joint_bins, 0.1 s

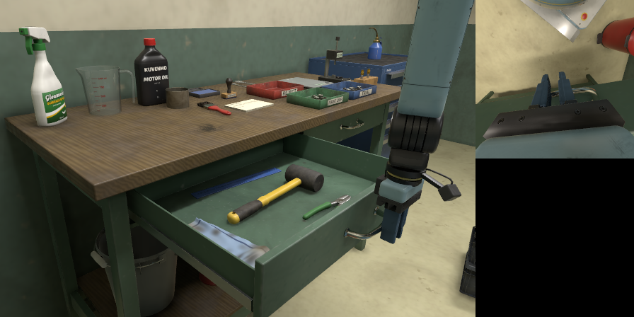R joints 76 24 -13 145 27 14 -69, 181 -369 45, 2 1 -100, 71 70 2, 19. Camera 493 259 457, 1 -93 -37, -100 -1 1

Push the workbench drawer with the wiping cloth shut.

132 130 137 123 133 128 127 51
